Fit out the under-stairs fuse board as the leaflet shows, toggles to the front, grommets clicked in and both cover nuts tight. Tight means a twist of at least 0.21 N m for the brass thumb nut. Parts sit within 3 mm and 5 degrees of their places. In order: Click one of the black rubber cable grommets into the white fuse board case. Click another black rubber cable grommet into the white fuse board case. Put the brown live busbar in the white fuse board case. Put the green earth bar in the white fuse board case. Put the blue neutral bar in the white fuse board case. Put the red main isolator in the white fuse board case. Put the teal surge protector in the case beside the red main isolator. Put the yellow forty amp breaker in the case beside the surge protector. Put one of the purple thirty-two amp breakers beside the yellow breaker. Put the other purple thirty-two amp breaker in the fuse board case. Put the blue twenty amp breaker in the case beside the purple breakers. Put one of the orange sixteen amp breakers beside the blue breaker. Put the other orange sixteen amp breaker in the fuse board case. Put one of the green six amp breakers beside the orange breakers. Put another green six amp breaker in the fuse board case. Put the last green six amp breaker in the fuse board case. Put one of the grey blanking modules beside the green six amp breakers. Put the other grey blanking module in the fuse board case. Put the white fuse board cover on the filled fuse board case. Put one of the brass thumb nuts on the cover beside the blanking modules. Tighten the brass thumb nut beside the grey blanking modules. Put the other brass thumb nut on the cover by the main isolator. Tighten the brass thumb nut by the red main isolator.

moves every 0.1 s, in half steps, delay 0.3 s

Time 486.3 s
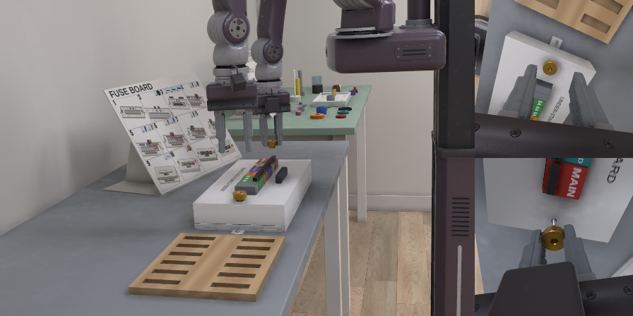C513 R520581632500600500401500487025e540457643 L498563542500600500400500504040e512438550

R503510500
R503508500
R503508503
R503504503
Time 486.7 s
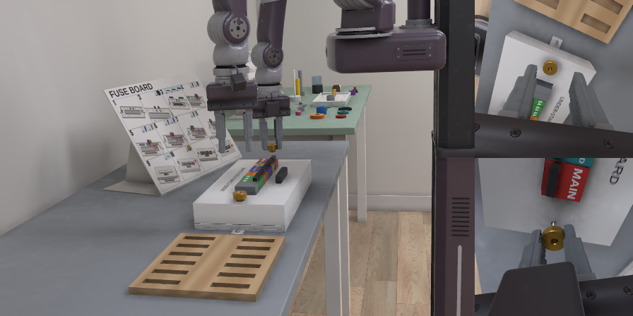C513 R520584632500600500401500487025e539460643 L499563542500600500400500504040e512438550

R501502502
hold
R501502502
hold
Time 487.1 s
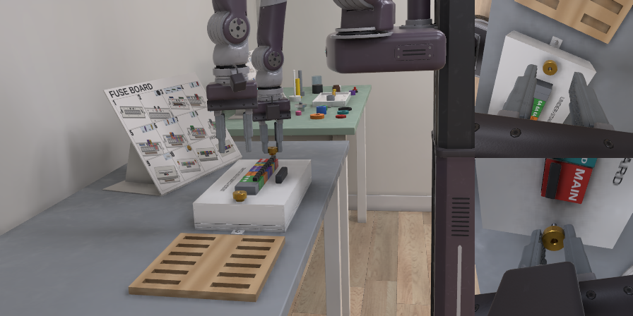C513 R520585632500600500401500487025e538461643 L499563542500600500400500504040e512438550

R503502500
hold
R501498502
hold
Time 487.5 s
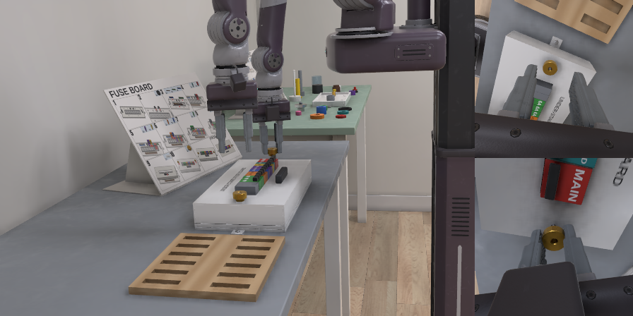C513 R520586632500600500401500487025e538462643 L499563542500600500400500504040e512438550

R503498500
hold
hold
hold
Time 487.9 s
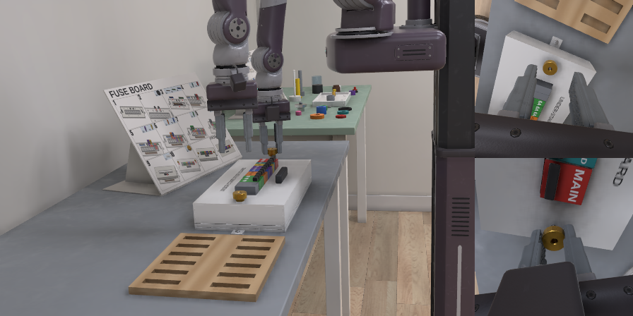C513 R520586632500600500401500487025e538462643 L499563542500600500400500504040e512438550

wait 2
R504500502
hold
R501502502
R501502502500506500500
R503500500500514500500
R503498500500528500500
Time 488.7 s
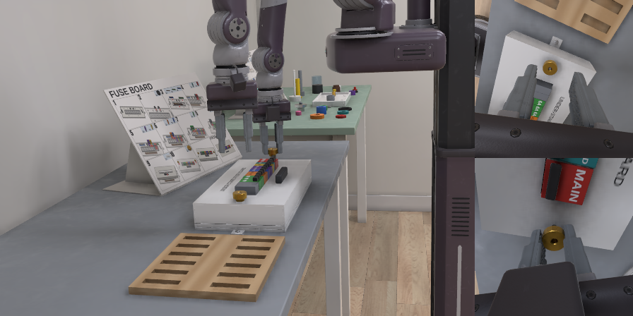C513 R520586632500600500401500487025e538462642 L499563542500600500400500504040e512438550

R503498500500542500500
R503500500500556500500
R503502500500564500500
R501502502500568500500
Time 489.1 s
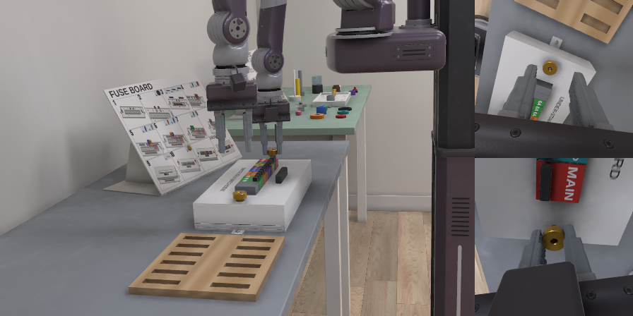C513 R520586632500600500400500502025e538462642 L498563542500600500400500504040e512438550

R501500502498570501500
R501500502498570501500
R503500500500570500500
R503502500500570500500
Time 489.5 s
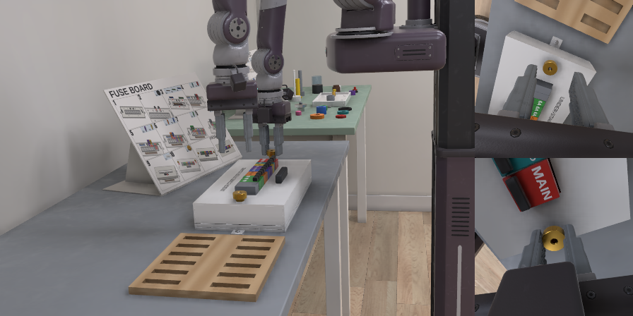C513 R520587632500600500412500547025e538463642 L499563542500600500400500504040e512438550

R503502500500570500500
R501500502500570500500
R501500502500570500500
R501502502498572501500
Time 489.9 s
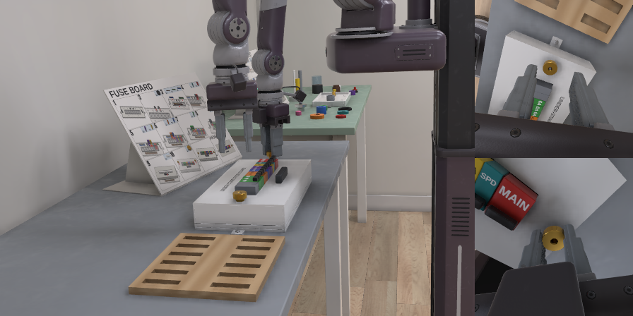C513 R520587632500600500453500588025e537463642 L499563542500600500400500504040e512438550

R501502502498570501500
R501500502500570500500
R501500502500570500500
R501500502500570500500
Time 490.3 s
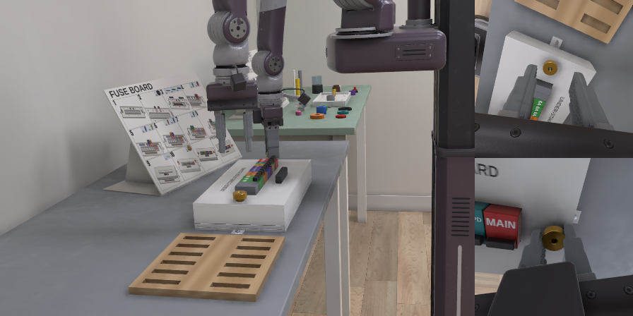C513 R520588632500600500503500600025e537464642 L499563542500600500400500504040e512438550

R501502502501570502500
R501502502501570502500
R501500502500570500500
R501500502500570500500
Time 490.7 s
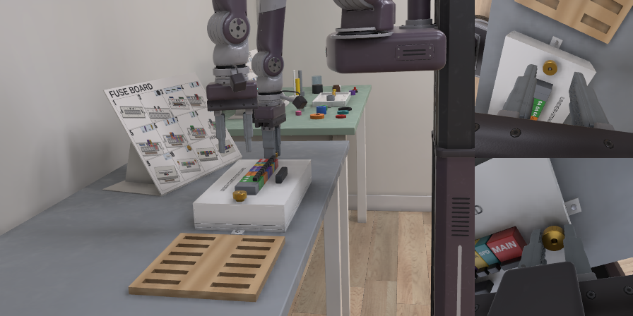C513 R520588632501600500546500589025e537464642 L499563542500600500400500504040e512438550

R501500502500572500500
R501502502498572501500
R501502502501570502500
R503500503501570502500
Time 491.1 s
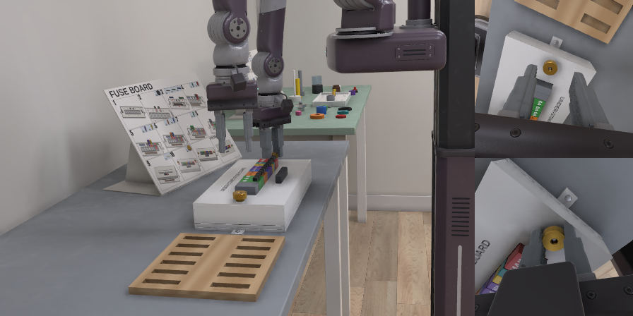C513 R520589632500600500584500554025e537464641 L499563542500600500400500504040e512438550

R503500503500570500500
R503500503500570500500
R503502503500572500500
R503502503500562500500
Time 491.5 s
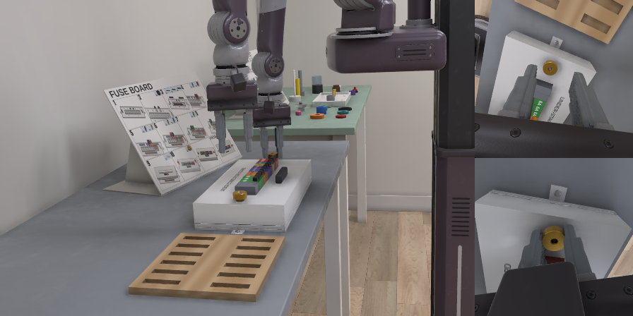C513 R520589632500600500600500499025e536464641 L498564542500600500400500504040e512438550

R503500503500546500500
R503500503500530500500
R503500503500518500500
R503502503500508500500
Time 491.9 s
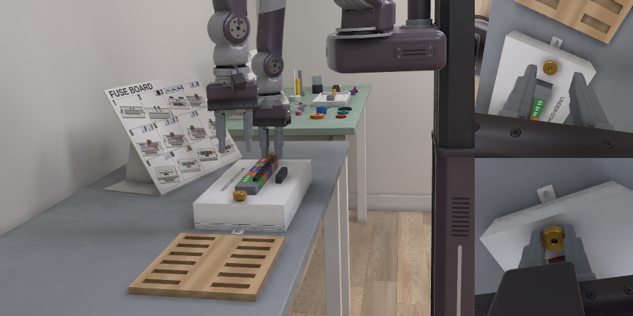C513 R520589632500600500591500459025e536464641 L499563542500600500400500504040e512438550

hold
hold
R503502503501500502504
hold
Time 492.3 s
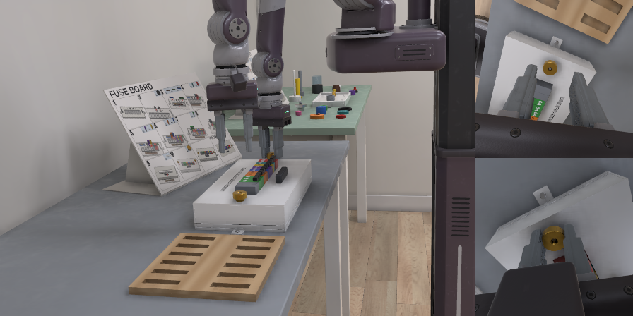C513 R520589632500600500585500448025e536464641 L499563542500600500400500504040e512438550

hold
hold
R503500503500498500500
hold
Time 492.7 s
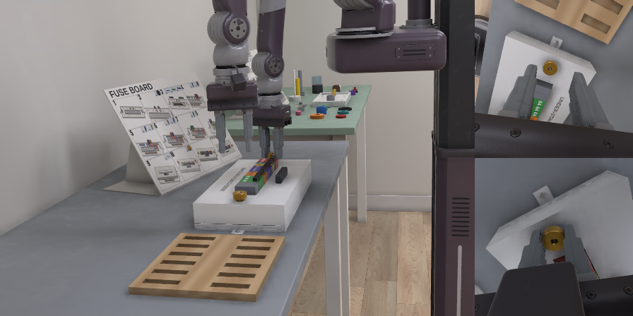C513 R520589632500600500585500448025e536464641 L499563542500600500400500504040e512438550

hold
hold
hold
R503502503
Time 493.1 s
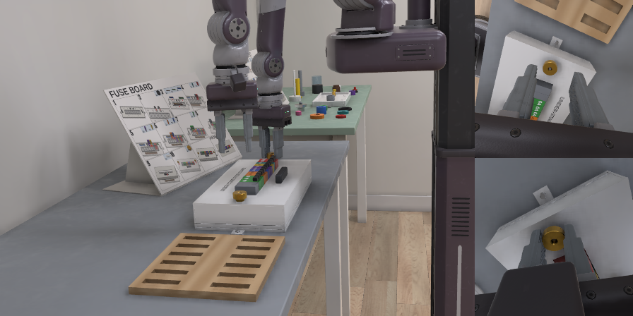C513 R520589632500600500585500448025e536464641 L499563542500600500400500504040e512438550

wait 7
R501498502500500500514
hold
hold
hold
hold
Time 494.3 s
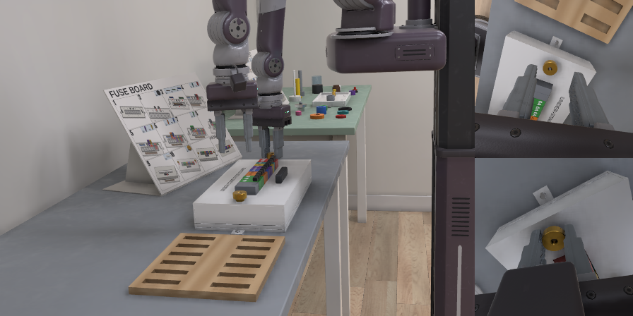C513 R520589632500600500585500448039e536464641 L499563542500600500400500504040e512438550

hold
hold
hold
hold
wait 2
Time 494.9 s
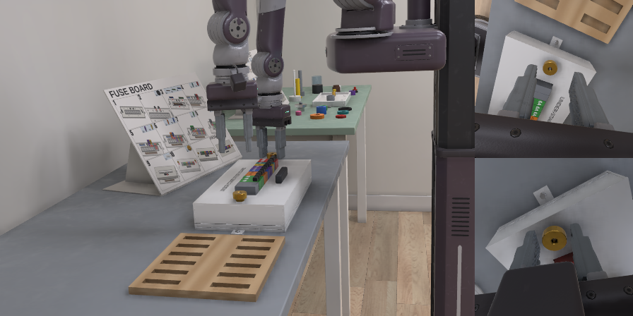C513 R520589632500600500585500448039e536464641 L499563542500600500400500504040e512438550

R503500500500494500500
R503500500500472500500
R503498503500450500500
R503498503500438500500
R501498502498436501500
R503498500498436501500
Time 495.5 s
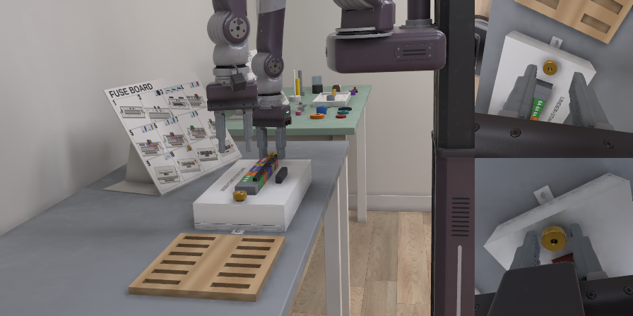C513 R520589632500600500591500460039e536464641 L499563542500600500400500504040e512438550

R503498500500436500500
R503500500500436500500
R501500502500436500500
R501498502500438500500
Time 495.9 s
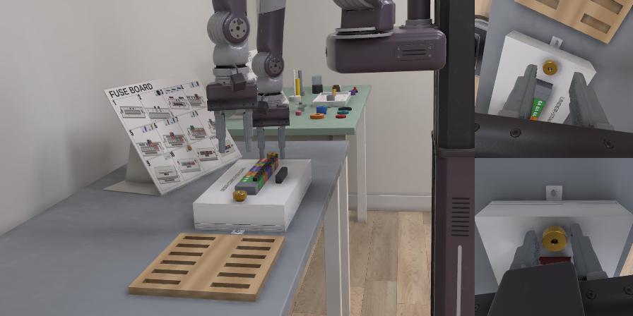C513 R520589632500600500600500499039e536464641 L499563542500600500400500504040e512438550

R501498502500438500500
R501498502500438500500
R503498503500438500500
R504498502500436500500
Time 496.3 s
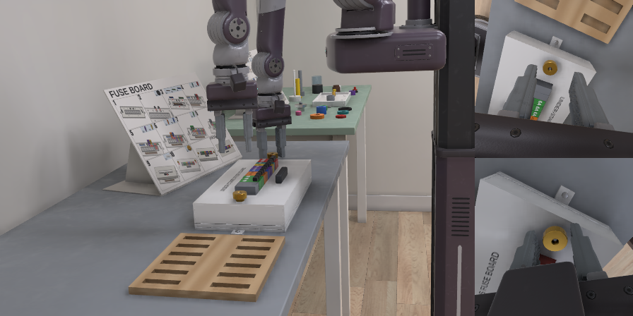C513 R520589632500600500590500544039e536464641 L499563542500600500400500504040e512438550

R503498500500436500500
R501500502500438500500
R501500502500438500500
R501498502500436500500
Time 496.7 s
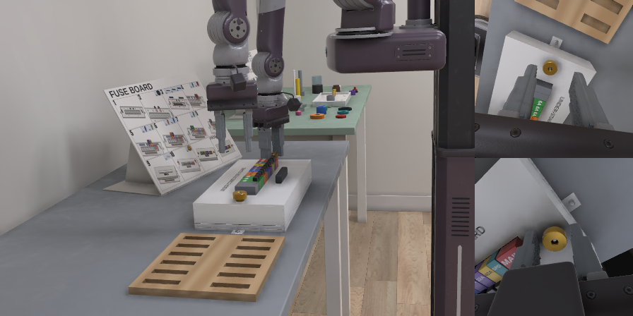C513 R520589632500600500555500583039e536464641 L499563542500600500400500504040e512438550

R501498502500436500500
R501498502500438500500
R503500500500438500500
R504500502500436500500
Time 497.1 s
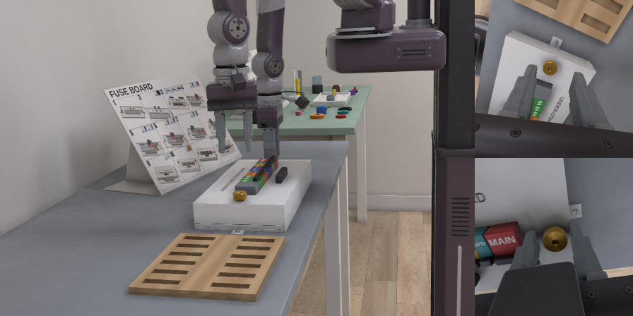C513 R520589632500600500517500598039e535464641 L499563542500600500400500504040e512438550

R504498502500436500500
R503498503500438500500
R501498502500438500500
R501498502500438500500
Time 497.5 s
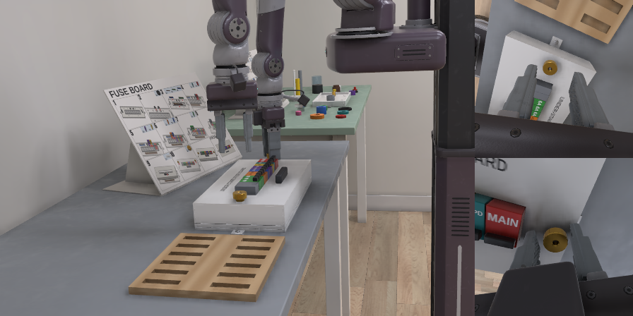C513 R520589632500600500471500596039e535464641 L499563542500600500400500504040e512438550

R501498502500438500500
R503498500500442500500
R503498500500464500500
hold
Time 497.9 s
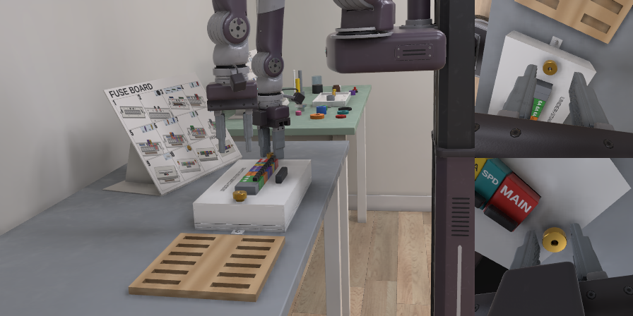C513 R520589632500600500432500573039e535464641 L499563542500600500400500504040e512438550

hold
hold
hold
hold
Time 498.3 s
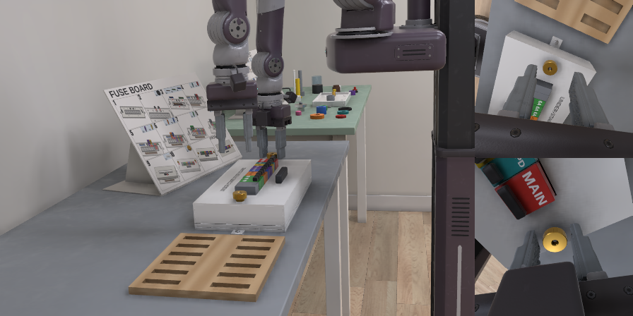C513 R520589632500600500414500552039e535464640 L499563542500600500400500504040e512438550

hold
R503500503500500500494
hold
R501498502500500500494
hold
R503498500498500501494
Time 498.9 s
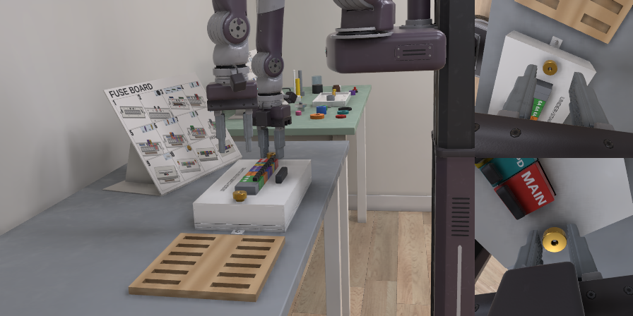C513 R520589632500600500415500552034e535464640 L499563542500600500400500504040e512438550

hold
hold
hold
R501500502500500500494
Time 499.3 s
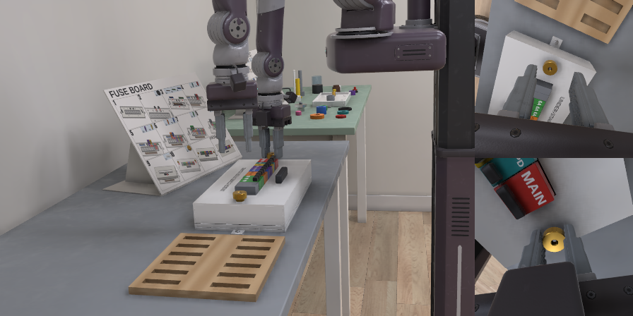C513 R520589632500600500415500552026e535464641 L499563542500600500400500504040e512438550

hold
hold
hold
R501498502
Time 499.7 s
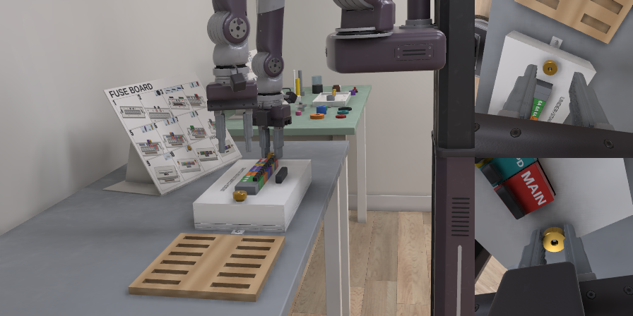C513 R520589632500600500415500552026e535464641 L499563542500600500400500504040e512438550

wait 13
R501498502500504500500
R501498502500514500500
R503498500500526500500
R503498500500530500500
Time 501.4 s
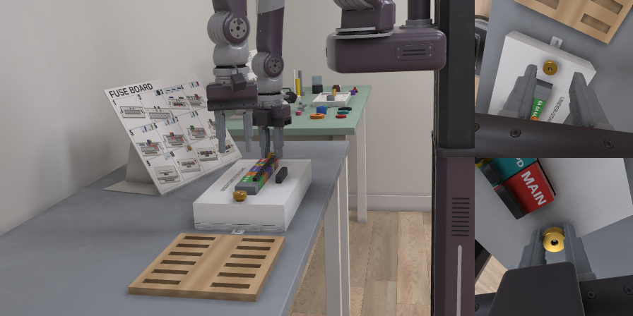C513 R520589632500600500415500552025e535464641 L499563542500600500400500504040e512438550

R503498500500532500500
R503498503500532500500
R503498503500532500500
R504498502500532500500
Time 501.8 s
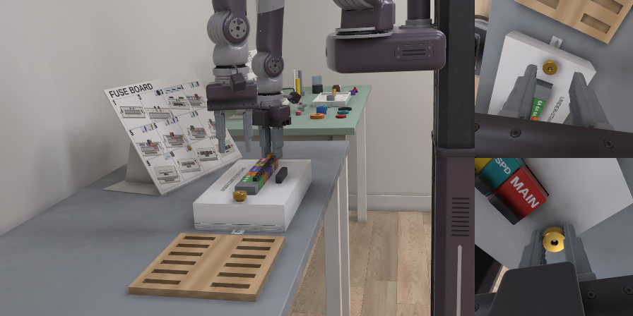C513 R520589632500600500428500569025e535464640 L498563542500600500400500504040e512438550

R504498502500532500500
R504498502500532500500
R503498503500532500500
R503498503500532500500
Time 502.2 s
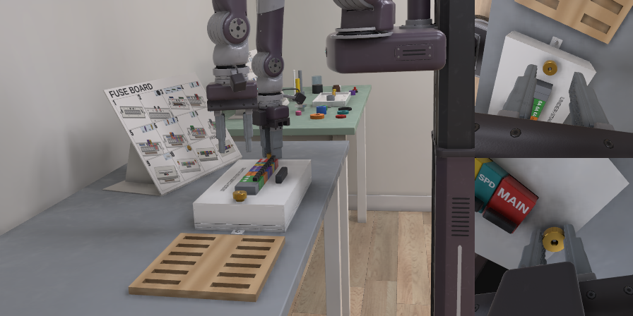C513 R520589632500600500443500582025e535464641 L498563542500600500400500504040e512438550

R501498502500530500500
R503498500500530500500
R503498500500532500500
R503498500500532500500
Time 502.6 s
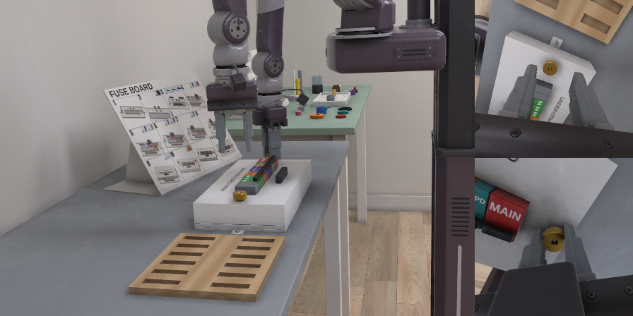C513 R520589632500600500464500593025e535464641 L499563542500600500400500504040e512438550

R504498502500532500500
R503498503500530500500
R503498503500528500500
R503498503500518500500
